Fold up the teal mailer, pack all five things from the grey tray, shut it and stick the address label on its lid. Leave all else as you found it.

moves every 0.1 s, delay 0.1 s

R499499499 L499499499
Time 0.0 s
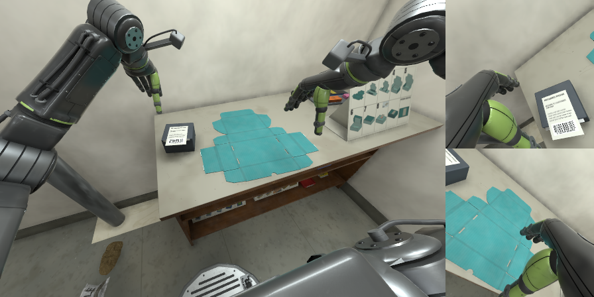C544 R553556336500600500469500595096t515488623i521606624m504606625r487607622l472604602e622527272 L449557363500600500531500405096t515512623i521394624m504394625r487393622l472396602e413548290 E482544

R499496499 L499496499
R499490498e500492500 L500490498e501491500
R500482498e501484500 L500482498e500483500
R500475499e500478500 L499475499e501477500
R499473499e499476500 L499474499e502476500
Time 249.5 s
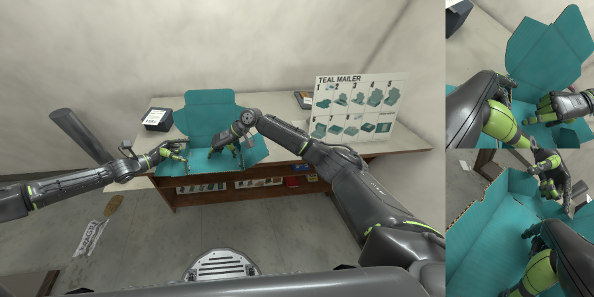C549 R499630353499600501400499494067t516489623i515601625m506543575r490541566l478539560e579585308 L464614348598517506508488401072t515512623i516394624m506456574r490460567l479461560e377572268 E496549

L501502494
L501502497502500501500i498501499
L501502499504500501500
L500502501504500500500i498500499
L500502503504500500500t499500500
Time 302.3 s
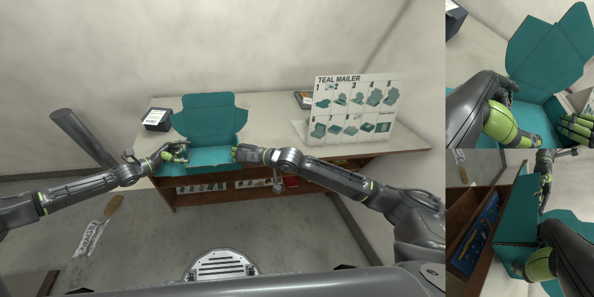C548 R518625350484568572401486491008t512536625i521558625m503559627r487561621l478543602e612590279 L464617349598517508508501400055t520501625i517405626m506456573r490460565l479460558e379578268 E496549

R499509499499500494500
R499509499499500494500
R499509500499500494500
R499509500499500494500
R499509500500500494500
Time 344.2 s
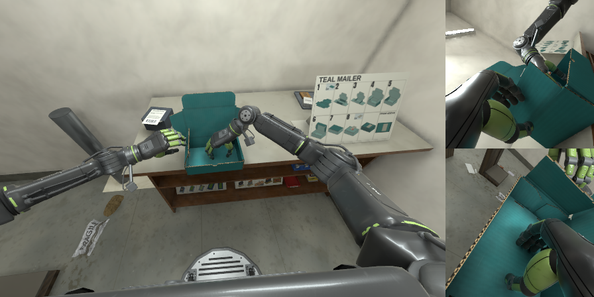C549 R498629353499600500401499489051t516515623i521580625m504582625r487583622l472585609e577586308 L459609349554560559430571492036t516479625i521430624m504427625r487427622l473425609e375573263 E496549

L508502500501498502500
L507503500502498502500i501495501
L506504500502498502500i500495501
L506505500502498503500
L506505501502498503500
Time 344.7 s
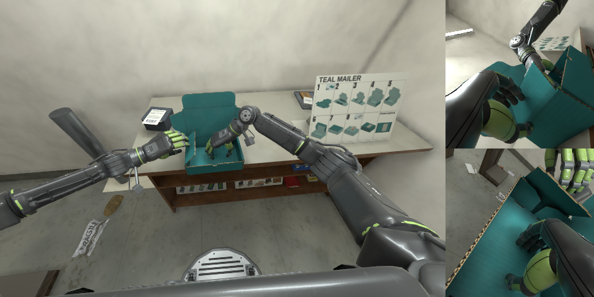C549 R498629353499600500401499489051t515515623i521580625m504582625r487583622l472585609e577586308 L462611349551559562429570491037t516479625i521428625m504427625r487427622l473425609e376575262 E496549

L506505501502498503500
L506505500501499504500
L505505500501499504500
L504504500501498505500i501499500
L503504500501498505500
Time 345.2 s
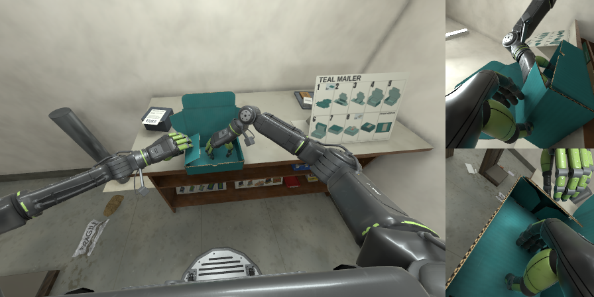C549 R498629353499600500401499489051t515515623i521580625m504582625r487583622l472585609e577586308 L464613349546560566425566491038t516479625i521425626m504427625r487427622l473425609e377578263 E496549

L502503500501499505500i501500500
L502504500501499505500i501501500
Li500502500
Li500503500
Li500504500
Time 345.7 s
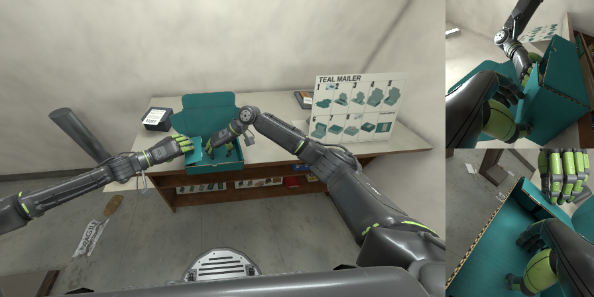C549 R498629353499600500401499489051t515515623i521580625m504582625r487583622l472585609e577586308 L464615349539562568421560491038t516479625i521424626m504427625r487427622l473425609e377578263 E496549

Li500505500
hold
Li500505499
Li500505499
Li500505499
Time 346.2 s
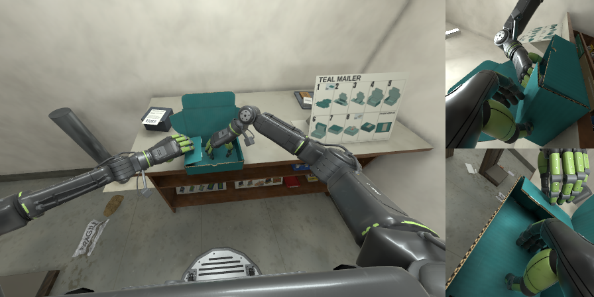C549 R498629353499600500401499489051t515515623i521580625m504582625r487583622l472585609e577586308 L464615349539562568421560491038t516479625i521425626m504427625r487427622l473425609e377578263 E496549

Li500505499
L501501500500500501500
L501501500500500503500
L502501500500499506500
L502501500500499507500
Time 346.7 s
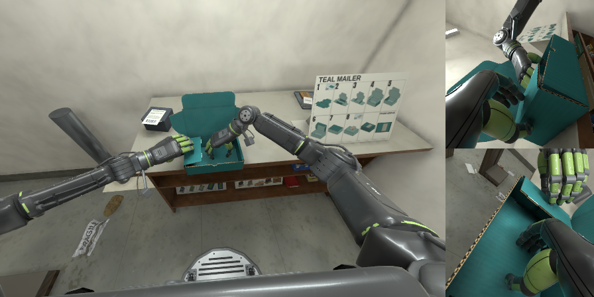C549 R498629353499600500401499489051t515515623i521580625m504582625r487583622l472585609e577586308 L464615349539563568420559491037t516479625i521427625m504427625r487427622l473425609e377577263 E496549

L503501500499500507500i501504500
L503501500499500506500
L503501500500500506500
L502502500500500507500
L503502499499500507500
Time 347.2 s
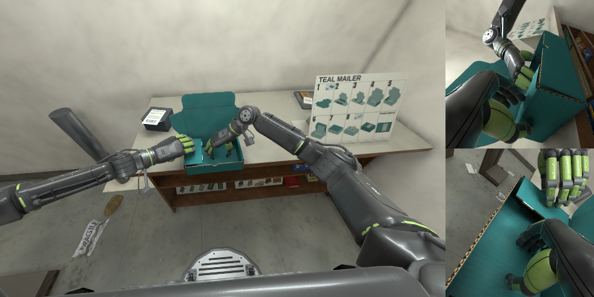C549 R498629353499600500401499489051t515515623i521580625m504582625r487583622l472585609e576586308 L465616349530567568413549490036t516479625i521429626m504427625r487427622l473425609e377572266 E496549

L503502499499500506500i500502499
L503502499499500506500i500501499
L503502499499500507500
L503501499500500507500
L504502499500500507500i500500501
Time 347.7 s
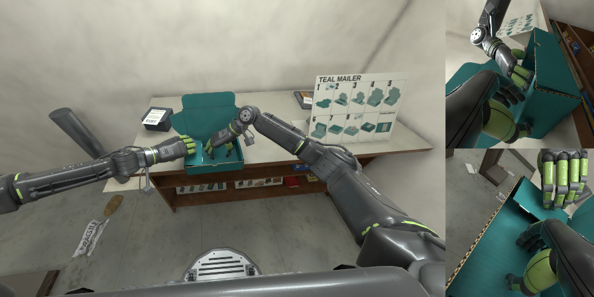C549 R498629353499600500401499489051t515515623i521580625m504582625r487583622l472585609e577586308 L465617349522571567408538489036t516479625i521429625m504427625r487427622l473425609e377566271 E496549

L503502499499500506500
L503502499499500506500i500499500
L502503500499500507500i501500500
L502504500499500507500
L502504501499500507500
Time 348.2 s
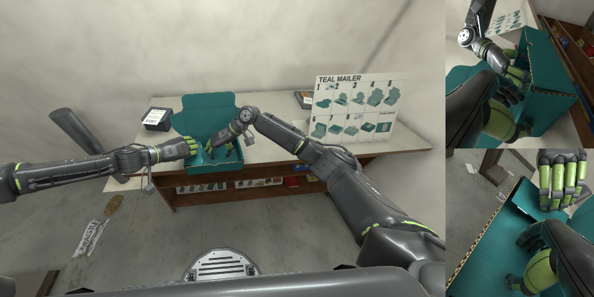C549 R498629353499600500401499489051t515515623i521580625m504582625r487583622l472585609e577586308 L466618349513573567404527489037t516479625i520428625m504427625r487427622l473425609e379560275 E496549

L502505501499500507500
L502504501499500507500
L502504500499500506500
L501504500499500506500
L501504500499500507500
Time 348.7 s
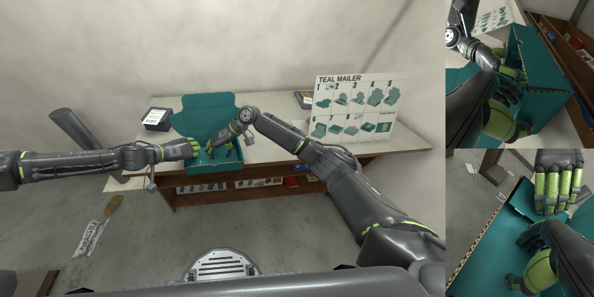C549 R498629353499600500401499489051t515515623i521580625m504582625r487583622l472585609e576586308 L466620349505575566402516489037t516479625i521427625m504427625r487427622l473425609e382554280 E496549

L501504500499500507500
L502504500499500506500
L502503500499500506500
hold
hold
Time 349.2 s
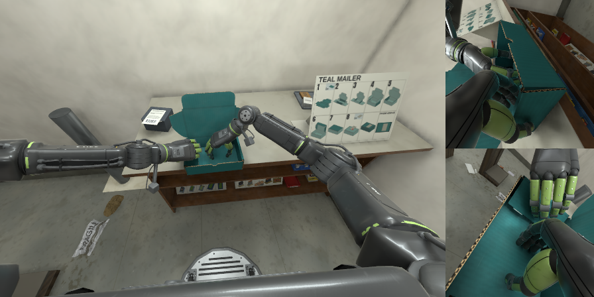C549 R498629353499600500401499489051t515515623i521580625m504582625r487583622l472585609e576586308 L466622349496576565401505489037t516479625i521427625m504427625r487427622l473425609e385549284 E496549

L500500500500500501500
hold
L501500500
Lt500496500i500505500m500507500r500507500l500508500
Li500508501m499509502r500510500l500515499
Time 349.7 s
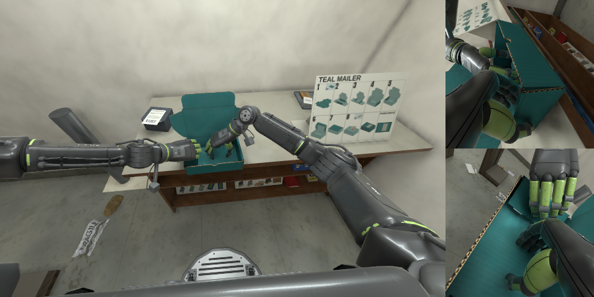C549 R498629353499600500401499489051t515515623i521580625m504583625r487583622l472585609e576586308 L466622349495576565401503489037t516479625i521427626m504427625r487427622l473425609e386549285 E496549

Lm500509501r500510500l500515498
Lt500498499m500511499r500507500l502514497
Lt500497499m501512497r500504500l504513495
Lt500496498m500510497l505512495
Lt501494498i500504500m501513495l504508495
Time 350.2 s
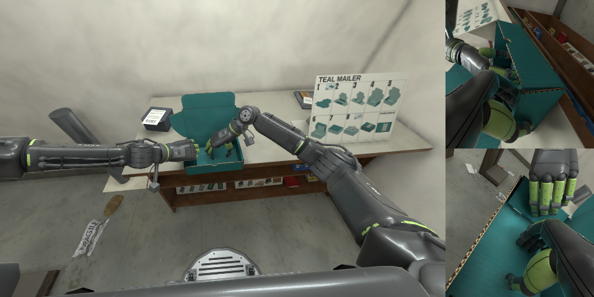C549 R498629353499600500401499489051t515515623i521580625m504583625r487583622l472585609e576586308 L466622349495576565401503489024t515476625i521433627m504441626r487439622l475449605e386549285 E496549

Lt501493498i500504500
hold
hold
hold
Lt499500501i500504499m500509494l502505495
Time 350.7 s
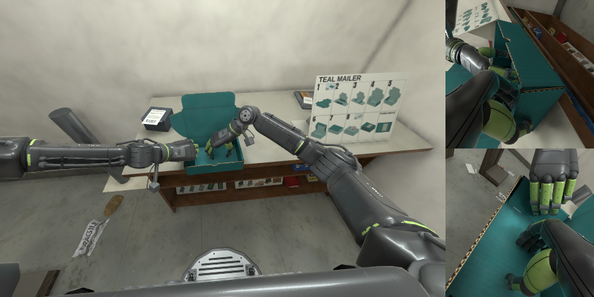C549 R498629353499600500401499489051t516515623i521580625m504582625r487583622l472585609e576586308 L466622349495576565401503489019t516475624i521438627m504445625r487440622l478455601e386549285 E496549

Lt499500502i499515495m500512493
Lt499498502
Lt500496501i499516493m501509494
Lt500497500i499516492m501507495
Lt500498500i499516492m501508495
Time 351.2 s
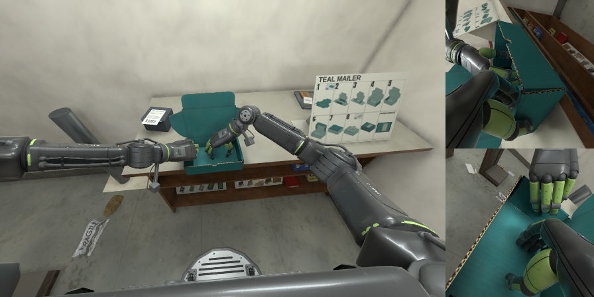C549 R498629353499600500401499489051t516516623i521581625m504583625r487583622l472585609e576586308 L466622349495576565401503489013t515478626i521448623m504451621r487440622l480460596e386549285 E496549

Lt499498499m501508494
hold
hold
hold
hold
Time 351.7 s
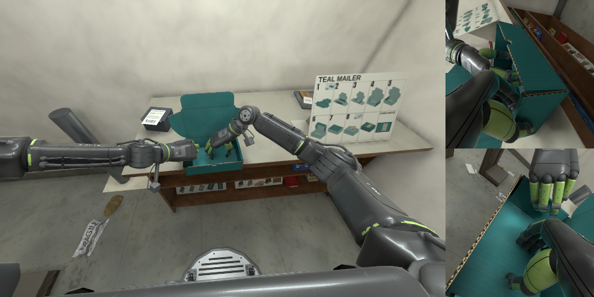C549 R497629352499600500401499489051t516516623i521582625m504583625r487583622l472585609e576586308 L466622349495576565401503489013t515481626i520452622m505454618r487440622l480460596e386549285 E496549

hold
L497501500
L497502499
L496503499
L496504499
L495505499t500491498
L495505499t501488497
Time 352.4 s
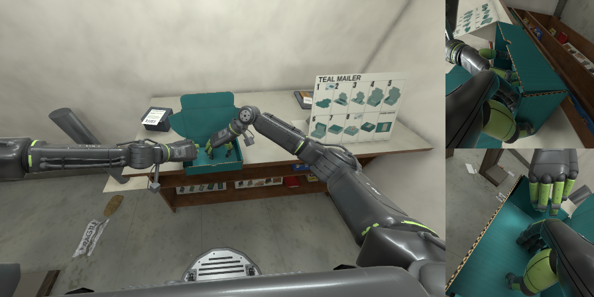C549 R497629353499600500401499489051t515516623i521583625m504583625r487583622l472585609e576586308 L466622349495576565401503489013t515482626i520453622m505455618r487440622l480460596e386549285 E496549

L495506499t502486497
Lt502484497
Lt503481497
Lt503479497
Lt503477497i500504497m500504495
Lt501479499m500505494
Lt502481498m501508492
Lt502483498i500508496m503511490
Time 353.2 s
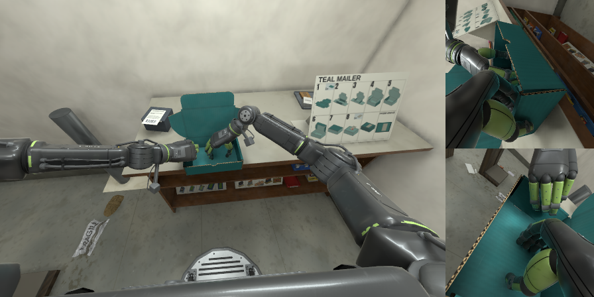C549 R498629353499600500401499489051t515516623i521582625m504582625r487583622l472585609e576586308 L466622349495575565401503489011t515478626i520450622m503453617r487440622l480460596e386550285 E496549

Lm503512490
Li500507496
Lt502483497m501512489
hold
hold
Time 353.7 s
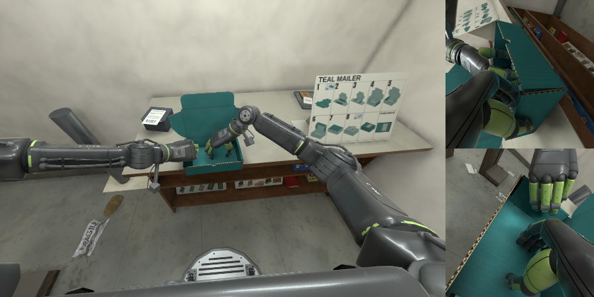C549 R498629353499600500401499489051t515516623i521582625m504582625r487583622l472585609e576586308 L466622349495575566401503489012t515478627i521450621m505452616r487440622l480460596e386549285 E496549

hold
L497503498499500498500
L497502498499500496500
L497500499500500495500
L497499499500500495500
L498499499500500495500m500506497
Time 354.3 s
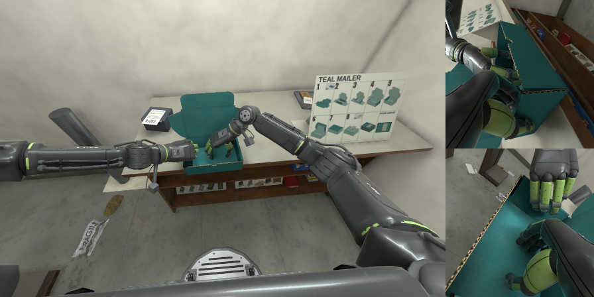C549 R497629353499600500401499489051t516516623i521582625m504582625r487583622l472585609e576586308 L466622349498576565401507489012t515478627i521450621m505452616r487440622l480460596e384551283 E496549

L498499499500499495500i500505497m500511495
L499499500501499495500m501511495
L499499500501500495500m501512493
L499499500500500495500i500504497m502512490
L500499500500500495500m502513489
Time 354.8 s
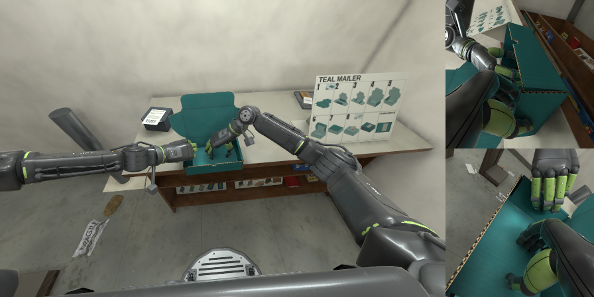C549 R498629353499600500401499489051t516516623i521582625m504582625r487583622l472585609e576586308 L466621349505575566402516489012t515478627i522450621m504452618r487440622l480460596e382556280 E496549

L499499500501500495500
L499498500501500495500
hold
L500499500
hold
